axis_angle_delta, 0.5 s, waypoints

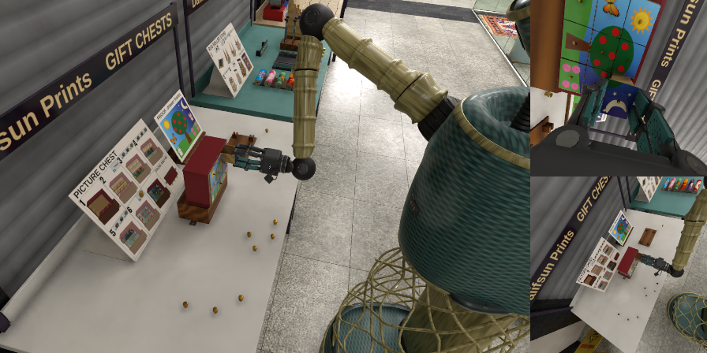R 676 -348 204, 97 -23 0, 0 0 100, 45. Base. Camera 621 647 987, -3 -75 -66, -100 0 5

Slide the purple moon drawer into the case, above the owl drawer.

position: 1.2 -0.2 0.0; rotation: 0.50 -0.27 0.82 0.4; gripper: 3.5
base: 0.0 0.0 0.0
